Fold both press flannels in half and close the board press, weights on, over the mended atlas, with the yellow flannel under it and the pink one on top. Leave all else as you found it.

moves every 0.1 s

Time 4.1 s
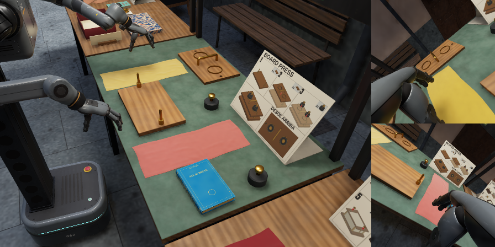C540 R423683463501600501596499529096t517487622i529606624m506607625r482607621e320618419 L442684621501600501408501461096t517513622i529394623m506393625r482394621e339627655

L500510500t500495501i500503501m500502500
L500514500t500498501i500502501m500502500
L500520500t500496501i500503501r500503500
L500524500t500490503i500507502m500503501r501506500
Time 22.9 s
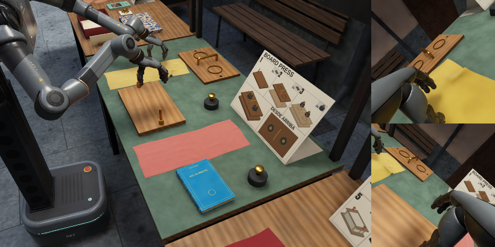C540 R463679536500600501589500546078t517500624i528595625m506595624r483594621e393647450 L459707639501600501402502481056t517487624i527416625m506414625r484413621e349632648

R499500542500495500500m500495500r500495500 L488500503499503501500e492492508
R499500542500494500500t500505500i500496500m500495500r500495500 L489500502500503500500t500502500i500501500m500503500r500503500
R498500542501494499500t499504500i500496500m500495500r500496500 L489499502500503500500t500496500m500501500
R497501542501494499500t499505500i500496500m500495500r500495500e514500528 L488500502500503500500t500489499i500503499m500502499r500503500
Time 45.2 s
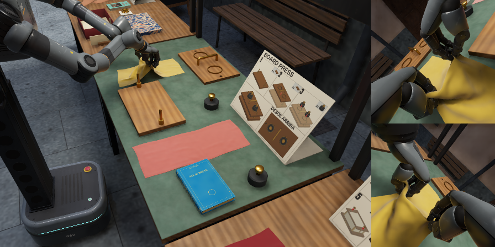C540 R452701608502600503564497576000t517546620i524557624m506557623r487554621e403646504 L440708634496600500400496495000t516456621i524444625m506445624r487449621e336629655

R500478500 L501479501t505473486
R500477500499501500500 L501479501500500499500
R501478500 L501480502500500499500
R502478500499501501500 L501480501500500498500i498521490m500510495r500501500
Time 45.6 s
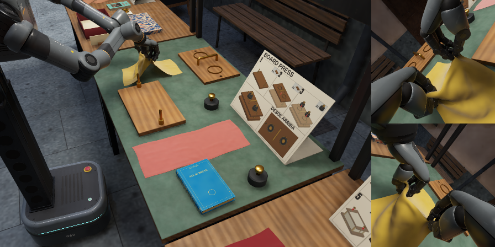C540 R452692608502600502565497576000t517546620i524557624m506557623r487554621e405644504 L441700634497600500400497496000t516456621i524444625m506445624r487450621e334624657

R501478499 L501480501
R501477499 L500480501500501499500m500511495
R502477500500501500500e511487498 L501478501500501498500e498485505
R502477500e515483497 L502478501
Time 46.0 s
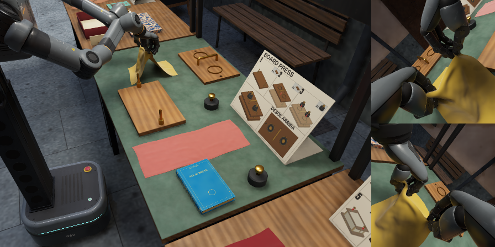C540 R453681608501600502566498575000t517546620i524557624m506557623r487554621e408641504 L441690634500600500400500497000t516456621i524444625m506445624r487450621e333620659

R502478499499501501500r500499500e512486498 L503479501
R502478499e508490500 L504480501
R504478499 L504479501
R505478500 L505479500
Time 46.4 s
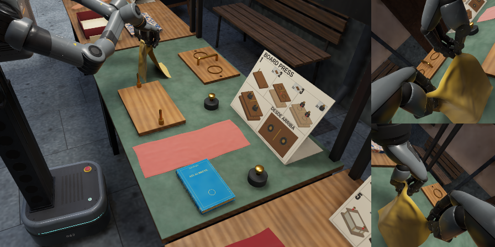C540 R454672608500600501567499575000t517546620i524557624m506557623r487553621e412636503 L443681635501600500400501497000t516456621i524444625m506445624r487450621e333615660

R506479499 L506479500
R508479498 L507480500
R509480498 L508480499
R510480498m500492497 L510480499
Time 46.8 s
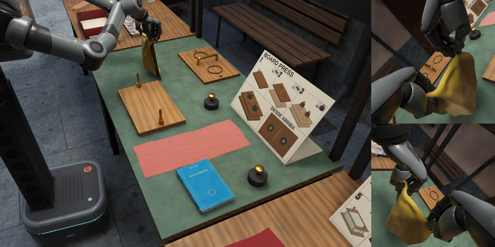C540 R457663607500600501567499575000t517546620i524557624m506557623r487553621e415632504 L446672635501600500400501497000t516456621i524444625m506445624r487450621e335612661

R510480498 L511481499
R511482498 L510483498
R511483498 L510483498
R509486498t504525487 L509486498
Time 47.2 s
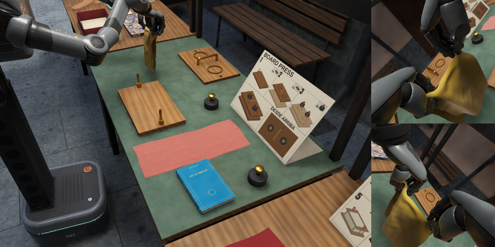C540 R462656607500600501567499575000t517546620i524557624m506557623r487553621e417628505 L450665634500600500400500497000t516456621i524444625m506445624r487450621e339610660

R508488498 L508488498
R507490498 L506491499
R506492499i498480492 L505493499
R504495499r500499500 L503496499
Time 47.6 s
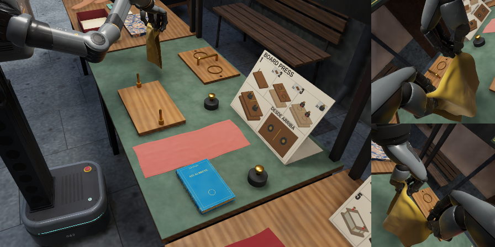C540 R464652606500600501567499575000t517546621i524558624m506557623r487553621e418625506 L453661633500600500400500497000t516456621i524444625m506445624r487450621e342609660

R502497500m500491496 L502497500
Rt505526486
Ri498480491
hold
